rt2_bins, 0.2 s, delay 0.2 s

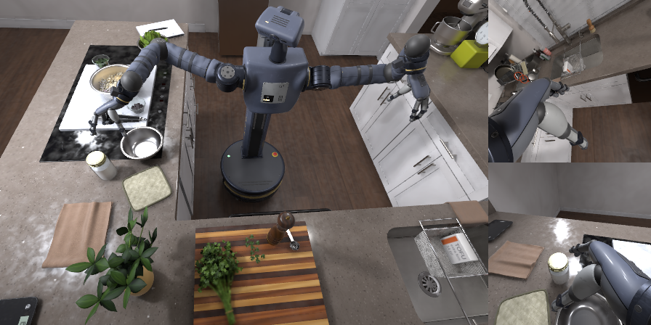R 368 -699 217, 58 -5 -81, -9 -100 0, 96, tips 15 -12 123, 24 106 124, 6 107 125, -10 40 66, -21 39 60. L 379 440 345, 0 0 -100, -91 -42 0, 96, tips 15 12 123, 21 -106 124, 4 -106 125, -13 -107 122, -28 -104 102. Camera 984 -280 965, -52 11 -85, 9 99 7

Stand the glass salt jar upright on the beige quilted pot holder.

0 127 113 114 127 128 128 0 128 128 128 128 128 128 128 128 128 128 128 128 128 128 128 128 128 128 128 128 128 0 128 128 128 128 128 128 128 128 128 128 128 128 128 128 128
